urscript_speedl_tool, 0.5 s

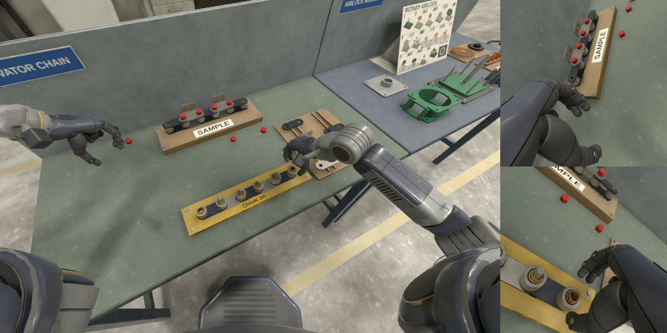R 143 517 376, -3 100 -1, -43 0 90, 49, tips 15 14 124, 23 78 125, 6 79 125, -10 41 66, -21 40 59. L -368 394 327, 0 100 0, -43 0 -90, 49, tips 15 -15 124, 24 -79 126, 6 -79 126, -10 -40 66, -21 -39 60. Base. Head 0 54. Camera 1436, 0 81 58, 100 0 0

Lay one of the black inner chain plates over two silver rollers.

speedl(in_tool([0.002, 0.000, -0.070, 0.00, 0.00, 0.00]), a=5) # right
rq_move(124) # right
set_thumb([0.000, 0.000, 0.000]) # right
set_index([0.000, 0.000, 0.000]) # right
set_middle([0.000, 0.000, 0.000]) # right
set_ring([0.000, 0.000, 0.000]) # right
set_little([0.000, 0.000, 0.000]) # right
speedl(in_tool([0.000, 0.000, 0.000, 0.00, 0.00, 0.00]), a=5) # left
rq_move(124) # left
set_thumb([0.000, 0.000, 0.000]) # left
set_index([0.000, 0.000, 0.000]) # left
set_middle([0.000, 0.000, 0.000]) # left
set_ring([0.000, 0.000, 0.000]) # left
set_little([0.000, 0.000, 0.000]) # left
set_base([0.000, 0.000, 0.000])
set_head([0.00, 0.00])
